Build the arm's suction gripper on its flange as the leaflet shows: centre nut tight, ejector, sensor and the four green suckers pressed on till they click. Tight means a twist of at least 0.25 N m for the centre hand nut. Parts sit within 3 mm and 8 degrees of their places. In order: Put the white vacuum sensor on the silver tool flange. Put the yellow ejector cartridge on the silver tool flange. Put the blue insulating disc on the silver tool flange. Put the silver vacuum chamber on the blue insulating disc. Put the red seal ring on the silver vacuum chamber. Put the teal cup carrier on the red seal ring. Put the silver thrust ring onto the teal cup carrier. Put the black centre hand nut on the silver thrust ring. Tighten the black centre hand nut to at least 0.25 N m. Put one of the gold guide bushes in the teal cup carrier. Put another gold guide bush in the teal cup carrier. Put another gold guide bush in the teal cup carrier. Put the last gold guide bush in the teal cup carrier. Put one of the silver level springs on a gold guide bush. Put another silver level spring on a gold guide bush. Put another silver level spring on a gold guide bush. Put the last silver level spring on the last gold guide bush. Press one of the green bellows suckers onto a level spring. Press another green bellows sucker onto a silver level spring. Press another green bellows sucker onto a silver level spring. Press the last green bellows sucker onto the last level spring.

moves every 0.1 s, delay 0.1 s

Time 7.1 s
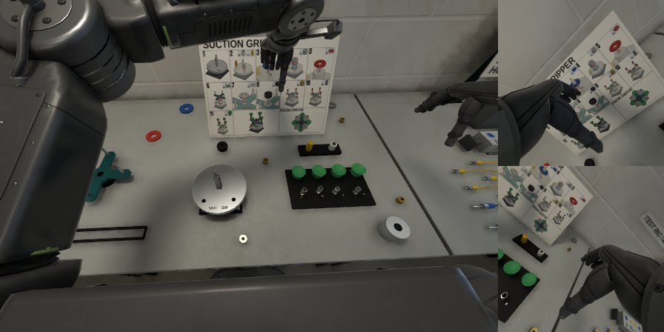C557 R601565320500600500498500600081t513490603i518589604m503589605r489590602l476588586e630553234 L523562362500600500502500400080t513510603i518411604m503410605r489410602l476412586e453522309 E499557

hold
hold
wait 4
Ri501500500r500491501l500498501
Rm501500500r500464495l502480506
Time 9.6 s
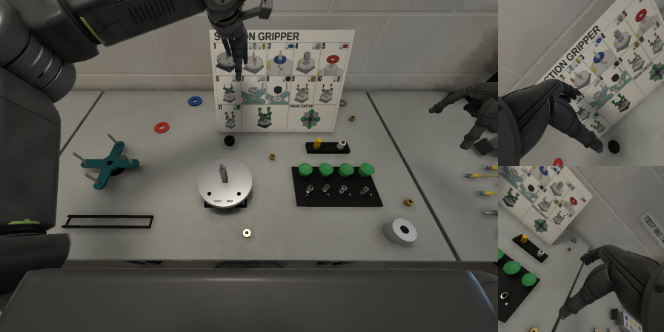C558 R603565318499600500499500600081t513489603i520589604m505589605r491534556l482532550e630553232 L488563365506599486486487402080t513510603i518411604m503410605r489410602l476412586e419529306 E500557

L392504480497511494500
L390504472499511495500
L392505463502510496500
L396505455504510497500
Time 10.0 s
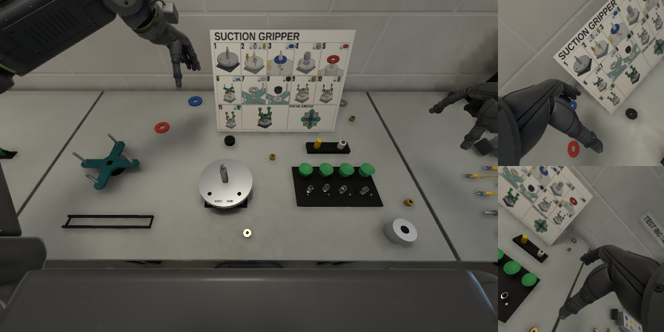C558 R603565318499600500499500600081t513489603i520589604m505589605r491534556l482532550e630553232 L454564358510598484474487404080t513510603i518411604m503410605r489410602l476412586e392537289 E500557

L403505448505509499500
L411505443506508501500
L421504440506507502500
L432503440507507503500
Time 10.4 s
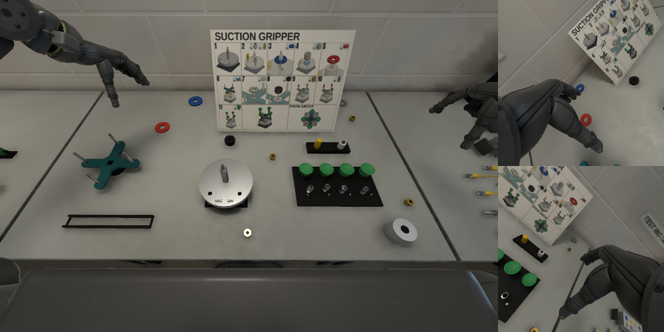C558 R603565319499600500499500600081t513489603i520589604m505589605r491534556l482532550e630553232 L424566341510599490465494407080t513510603i518411604m503410605r489410602l476412586e376543262 E500557

L443502441506506504500
L453502446506505505500
L463501452504504506500
L472501460503503505500
